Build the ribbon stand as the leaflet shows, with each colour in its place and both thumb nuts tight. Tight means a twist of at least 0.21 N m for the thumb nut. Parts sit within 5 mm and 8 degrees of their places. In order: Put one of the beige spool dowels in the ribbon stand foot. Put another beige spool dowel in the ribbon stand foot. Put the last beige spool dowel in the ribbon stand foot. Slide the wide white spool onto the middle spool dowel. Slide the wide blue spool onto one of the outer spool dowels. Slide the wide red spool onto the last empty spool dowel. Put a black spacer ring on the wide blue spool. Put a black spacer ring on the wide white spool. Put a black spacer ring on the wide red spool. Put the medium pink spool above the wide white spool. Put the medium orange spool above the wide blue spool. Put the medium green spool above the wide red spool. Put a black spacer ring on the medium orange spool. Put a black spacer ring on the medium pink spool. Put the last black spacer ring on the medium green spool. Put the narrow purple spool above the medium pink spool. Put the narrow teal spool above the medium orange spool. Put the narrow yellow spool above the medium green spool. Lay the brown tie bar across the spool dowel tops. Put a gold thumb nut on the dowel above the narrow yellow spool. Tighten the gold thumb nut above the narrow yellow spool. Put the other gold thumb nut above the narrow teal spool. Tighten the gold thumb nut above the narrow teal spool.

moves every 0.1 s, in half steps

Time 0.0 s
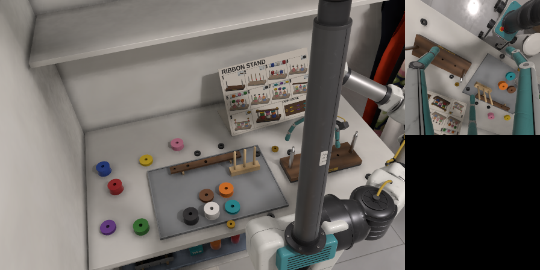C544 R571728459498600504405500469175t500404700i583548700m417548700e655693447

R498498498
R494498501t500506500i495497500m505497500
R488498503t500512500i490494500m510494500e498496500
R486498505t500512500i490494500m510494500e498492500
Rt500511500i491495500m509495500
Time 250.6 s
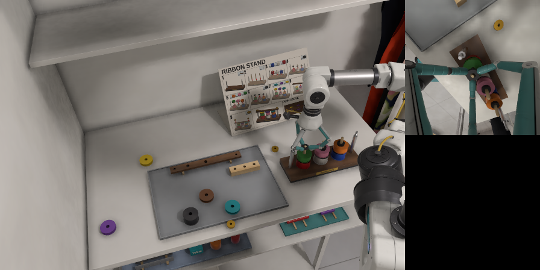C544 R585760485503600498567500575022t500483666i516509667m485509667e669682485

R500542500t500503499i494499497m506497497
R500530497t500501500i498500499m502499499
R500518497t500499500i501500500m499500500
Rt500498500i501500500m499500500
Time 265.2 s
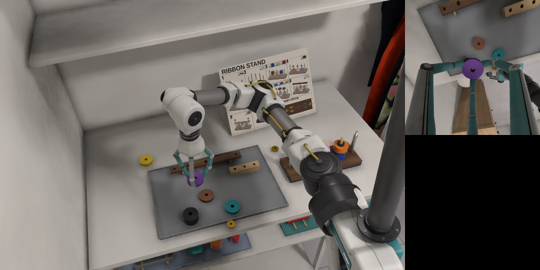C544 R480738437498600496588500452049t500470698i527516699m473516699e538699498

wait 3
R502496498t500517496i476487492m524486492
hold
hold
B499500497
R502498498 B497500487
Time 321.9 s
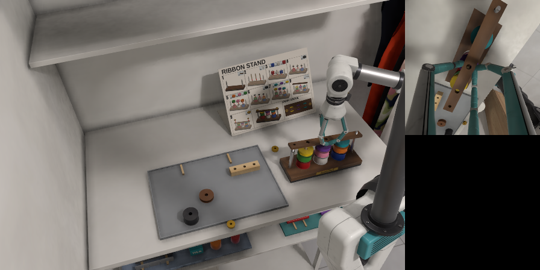C544 R597750482500600499525499403019t500471699i508507696m499507695e683692475

hold
Rt500525493i486491493m512489493
R498498498
R498498500m512488493
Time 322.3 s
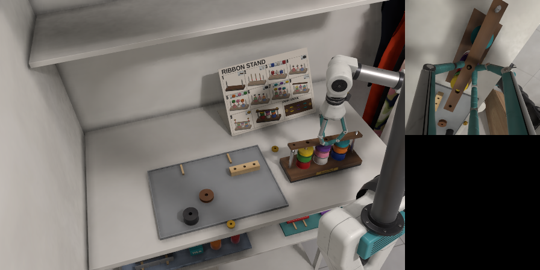C544 R597750483500600499524499403015t500474699i507506696m499507695e683692475

R498500500500502500500i486488493m511486493
hold
R498502498
hold
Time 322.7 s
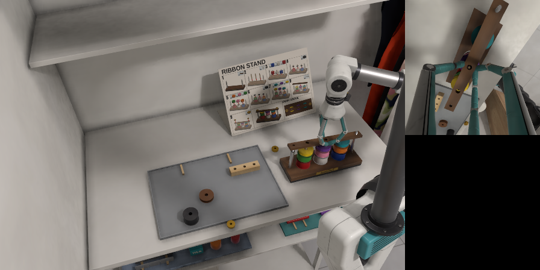C544 R597750483500600499523499403018t500473699i507508696m499509695e683693475

Ri486485493m511483493
hold
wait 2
R499502496i486484492m510482493
R499506496
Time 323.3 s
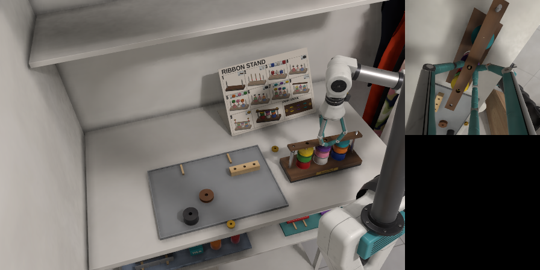C544 R597751483500600499523499403019t500472699i507509696m499509696e683693475

R501508496
R500508498
R500508498i487483492m510481493
R498508498i486489493m511486493
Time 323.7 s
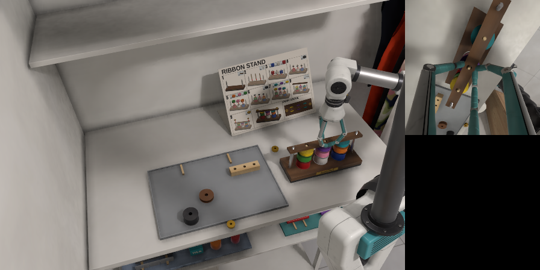C544 R597753483500600499523499403016t500474699i506507696m500507695e683693475

hold
hold
R498502498500500500500t500520495i488489495m511488494
Rt500509498i494495498m505494498
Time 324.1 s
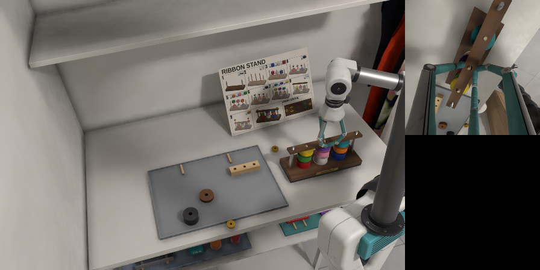C544 R597753483499600500523500403015t500475698i506507696m500508695e684693475

R499500496t500500499i499499500m500499500
Rt500499500i500499499m500499499
Rt500499500i500499499m499499499
Ri501499499m499499499
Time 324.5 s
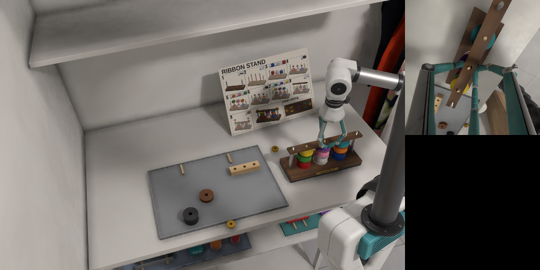C544 R597753483499600500523500403022t500471699i508509696m497510696e684693475

Rt500498500i502500500m498499500
Rt500491500i517506502m482505502
Rt500486501i525509503m471510503
Rt500486501i524509503m470509503
